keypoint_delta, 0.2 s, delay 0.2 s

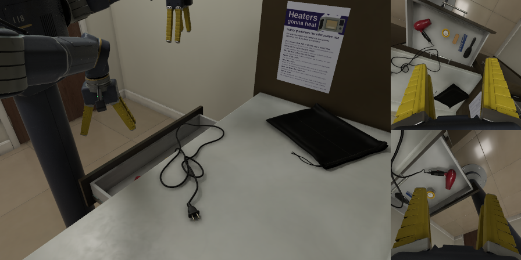R -270 493 743, 1 100 0, -99 1 -16, 110. L -62 310 1054, 0 100 0, 24 0 97, 110. Camera 1486, -1 56 83, 100 2 0

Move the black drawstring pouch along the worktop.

R501466463504501500495499498 L500500500501500504499500496
